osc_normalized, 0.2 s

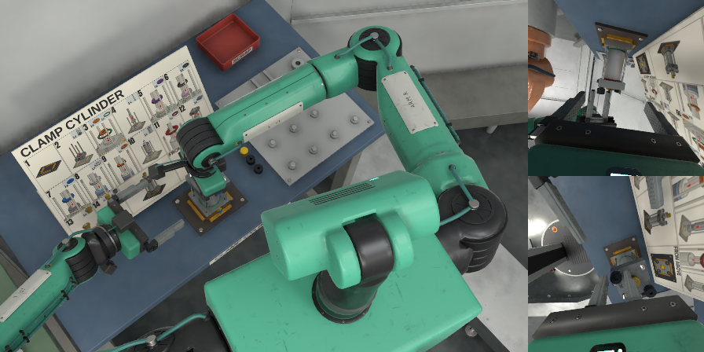R 450 37 150, 0 0 -100, 100 4 0, 29. L 463 135 138, 26 -94 -21, 96 26 0, 110. Base. Camera -90 230 1436, 36 -22 -91, -46 -89 4

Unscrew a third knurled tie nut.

[-0.001, 0.001, -0.006, 0.000, 0.000, 0.000, 0.41, 0.000, 0.000, 0.000, 0.000, 0.000, 0.000, -1.00, 0.000, 0.000, 0.000]
